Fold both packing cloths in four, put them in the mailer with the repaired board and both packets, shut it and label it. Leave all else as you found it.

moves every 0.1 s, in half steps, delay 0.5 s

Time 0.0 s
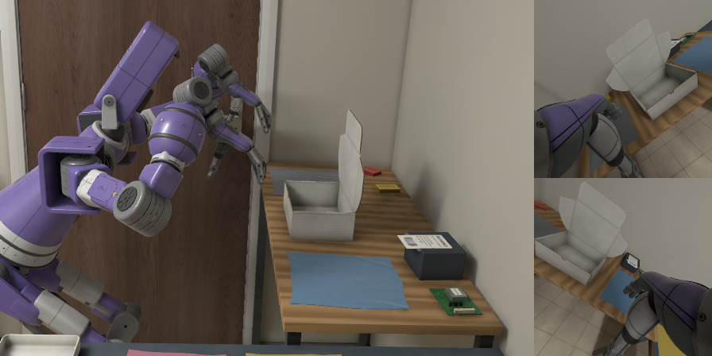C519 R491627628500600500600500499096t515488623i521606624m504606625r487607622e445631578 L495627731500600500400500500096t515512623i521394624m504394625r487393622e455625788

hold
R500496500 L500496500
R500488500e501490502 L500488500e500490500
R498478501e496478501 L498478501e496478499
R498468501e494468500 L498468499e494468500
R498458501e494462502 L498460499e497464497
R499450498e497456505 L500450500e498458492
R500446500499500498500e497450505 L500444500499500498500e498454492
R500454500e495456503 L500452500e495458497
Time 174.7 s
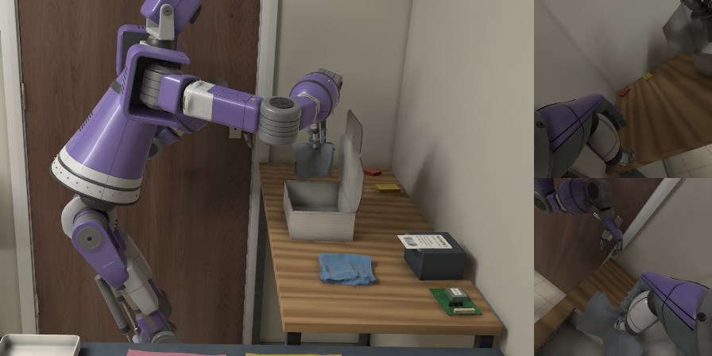C519 R545630713508600501490500600003t514532625i520550626m504549627r487547622e515592625 L506652783520598505405521475042t515481625i521425626m504425625r487424621e414655778

R504516453
R504516453
R503516456
R502518454e480496472
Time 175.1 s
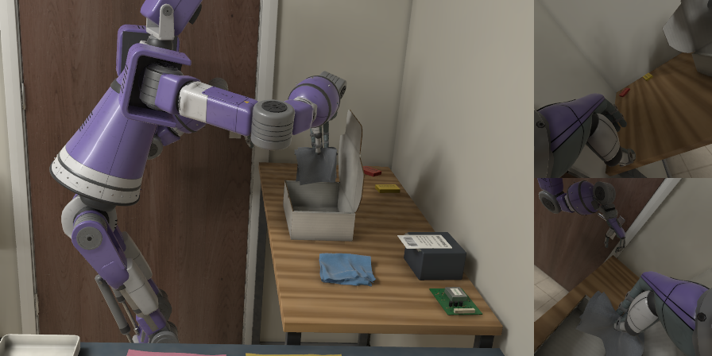C519 R546630703508600501490500600003t514532625i520550626m504549627r487547622e511592617 L506652783520598505405521475042t515481625i521425626m504425625r487424621e414655778

R505520455
R507522457
R507526457
R506528459
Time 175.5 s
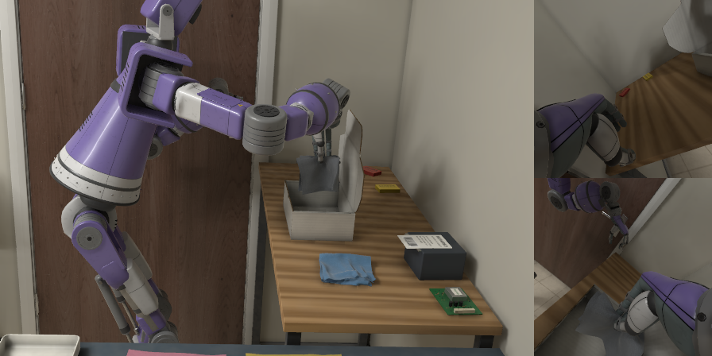C519 R547633692508600501490500600003t514532625i520550626m504549627r487547622e507593611 L506652783520598505405521475042t515481625i521425626m504425625r487424621e414655778

R504532460
R500536461
R499534465
R500534469
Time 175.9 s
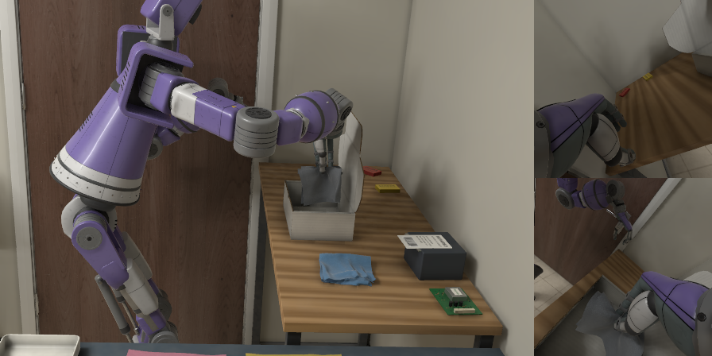C519 R548638683508600501490500600003t514532625i520550626m504549627r487547622e502593605 L506652783520598505405521475042t515481625i521425626m504425625r487424621e414655778

R502530477
R504524482
R501516487
R500508494
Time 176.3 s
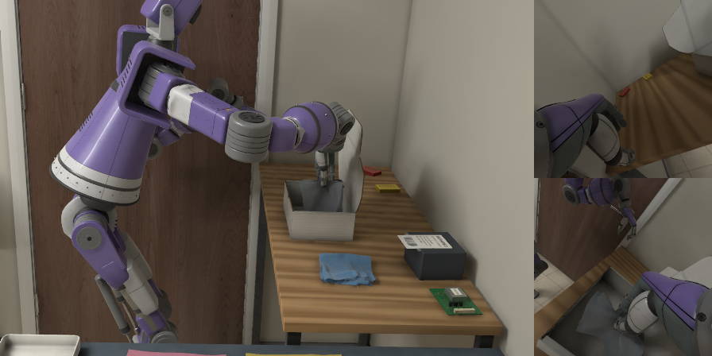C519 R548645674508600501490500600003t514532625i520550626m504549627r487547622e498595601 L506652783520598505405521475042t515481625i521425626m504425625r487424621e414655778

hold
R500500500
hold
hold
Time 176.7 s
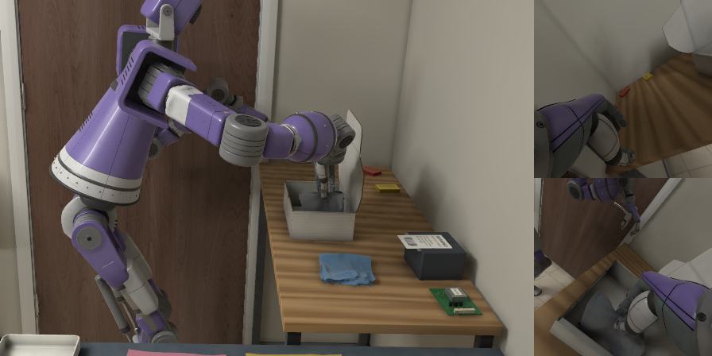C519 R549651670507600501490500600003t514532625i520550626m504549627r487547622e496597599 L506652783520598505405520475042t515481625i521425626m504425625r487424621e414655778

hold
hold
hold
hold
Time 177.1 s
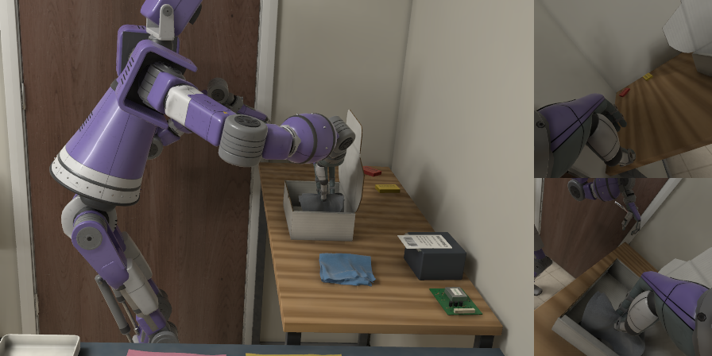C519 R549652669508600501490500600003t514532625i520550626m504549627r487547622e495597599 L506652783520598505405521475042t515481625i521425626m504425625r487424621e414655778

hold
hold
hold
hold
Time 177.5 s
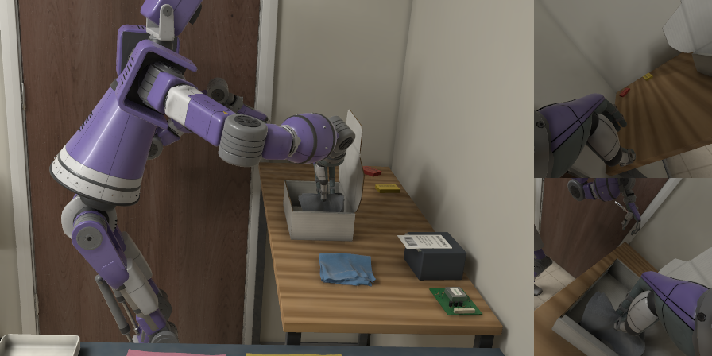C519 R549652669508600501490500600003t514532625i520550626m504549627r487547622e495597598 L506652783520598505405521475042t515481625i521425626m504425625r487424621e414655778

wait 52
R499506498
R499512498
R499516502499502502500
R498518507
R496518516
R496514524
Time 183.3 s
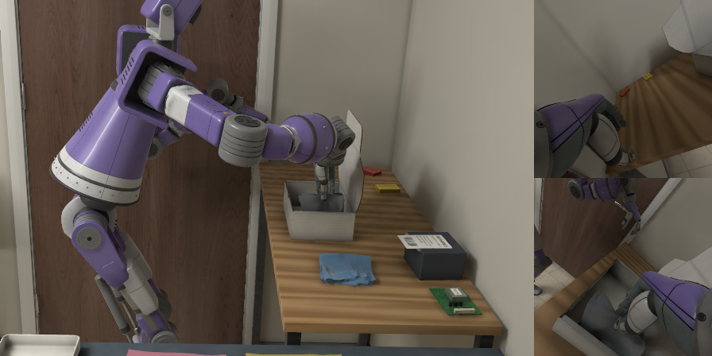C519 R549652669508600501490500600003t514532625i520550626m504549627r487547622e495597598 L506652783520598505405521475042t515481625i521425626m504425625r487424621e414655778

R497510528
R498510525
R498514523e509500510
R499516521
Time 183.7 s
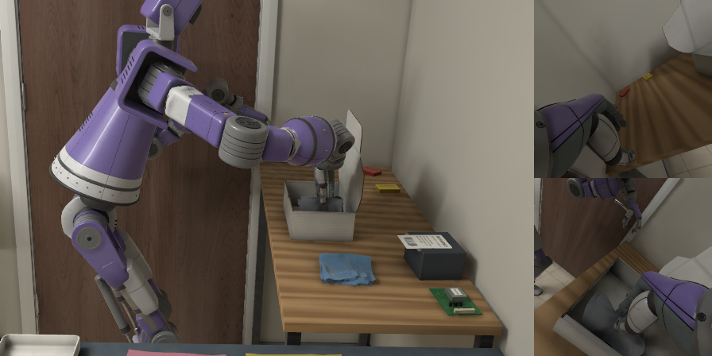C519 R548655670507600500491500600003t514532625i520550626m504549627r487547622e496598599 L506652783520598505405520475042t515481625i521425626m504425625r487424621e414655778

R501516518
R499518519
R499518519
R499518519
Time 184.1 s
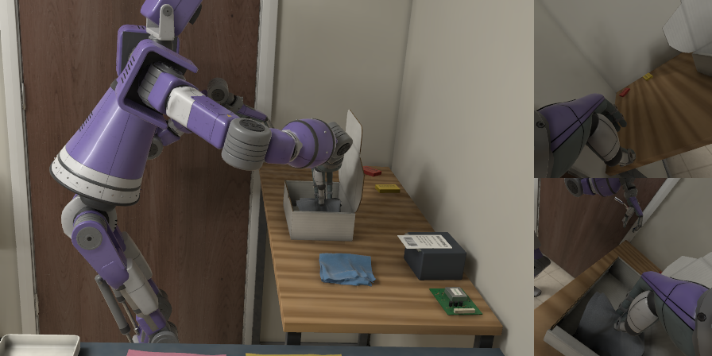C519 R548657675507600500491500600003t514532625i520550626m504549627r487547622e498600601 L506652783520598505405520475042t515481625i521425626m504425625r487424621e414655778

R498520517
R498520517
R498520517
R500520516
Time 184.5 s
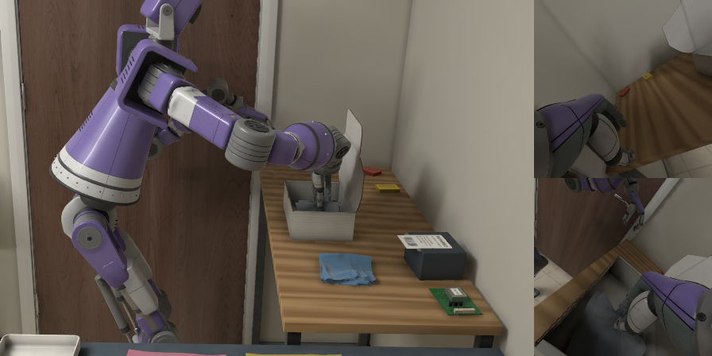C519 R548661679506600500491500600003t514532625i520550626m504549627r487547622e500601604 L506652783520598505405520475042t515481625i521425626m504425625r487424621e414655778

R500520516
R499520519
R499520519
R500520516
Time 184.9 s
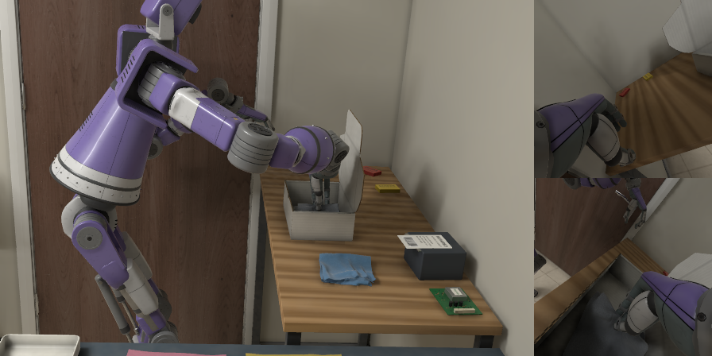C519 R547665683506600500491500600003t514532625i520550626m504549627r487547622e501603607 L506652783520598505405520475042t515481625i521425626m504425625r487424621e414655778

R497520513
R495518512
R496514509
R498510509
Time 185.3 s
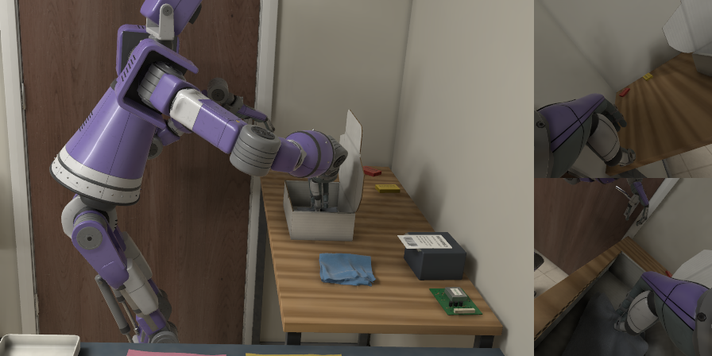C519 R547669687506600500491500600003t514532625i520550626m504549627r487547622e503606610 L506652783520598505405521475042t515481625i521425626m504425625r487424621e414655778

hold
R500504500
hold
hold
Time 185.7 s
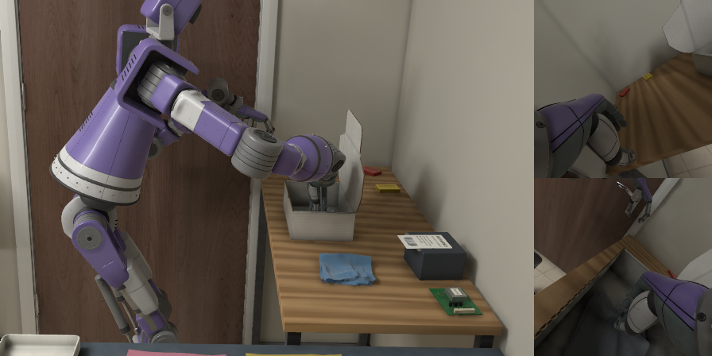C519 R547674690506600500491500600003t514532625i520550626m504549627r487547622e503608612 L506652783520598505405520475042t515481625i521425626m504425625r487424621e414655778

hold
R500502500
R500504500
hold
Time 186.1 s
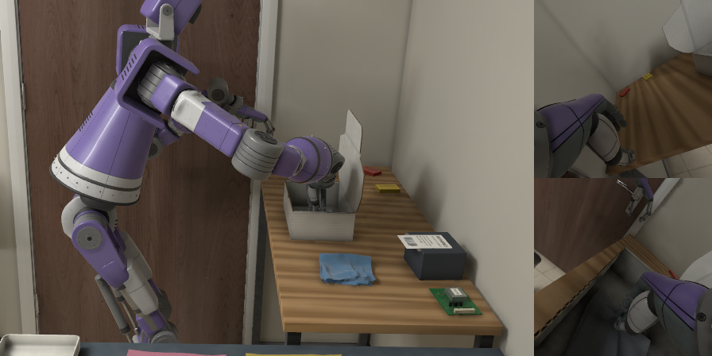C519 R547675691507600500491500600003t514532625i520550626m504549627r487547622e504609613 L506652783520598505405521475042t515481625i521425626m504425625r487424621e414655778

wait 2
Rt502520494i500491497m500495497r500502500
R501504502t501507497i501507501m500509499r499511501
R499504504t501491499i501518501m500521499r499521501
R500502506t501485499i500523500m500523499r500522500
R500500506t501482500i500523497r501514499
R499500504t500487500m500509500r501509499
R499500504t500496500i500505499r500506499
R499500504t500501500i500499501
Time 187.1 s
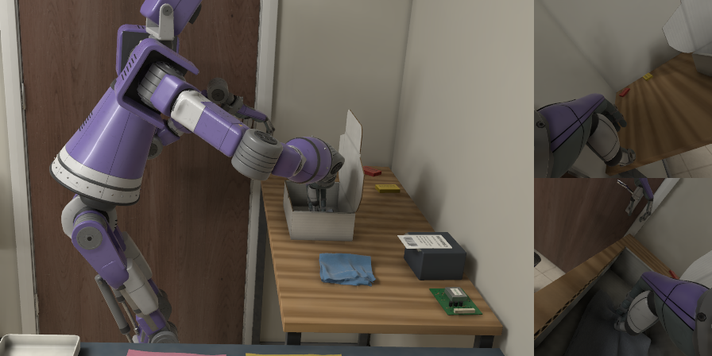C519 R547675691507600500491500600004t514532625i520551626m504551626r487551622e504609613 L506652783520598505405521475042t515481625i521425626m504425625r487424621e414655778

R501500504
R501502502t500502500
Rt500502500
R500502500
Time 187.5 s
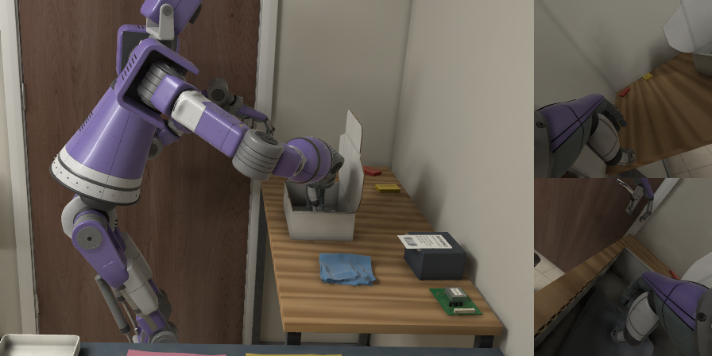C519 R547675692507600500491500600045t515516624i521577625m504574625r487573622e504609614 L506652783520598505405520475042t515481625i521425626m504425625r487424621e414655778

hold
Rt500502500
hold
R501496502 L501500502
